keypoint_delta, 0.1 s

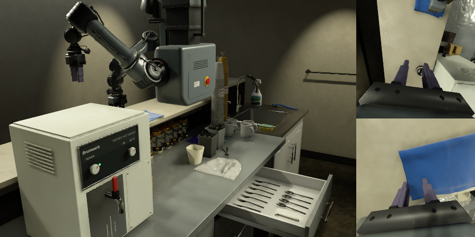R -335 472 1718, 3 100 4, 62 -5 78, 36. L -499 235 1571, 0 100 0, 80 0 -60, 36. Base. Camera 1667, 0 27 96, 100 2 0

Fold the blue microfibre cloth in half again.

R507491490513502514512493514 L500500500500500500500499500 B500500500
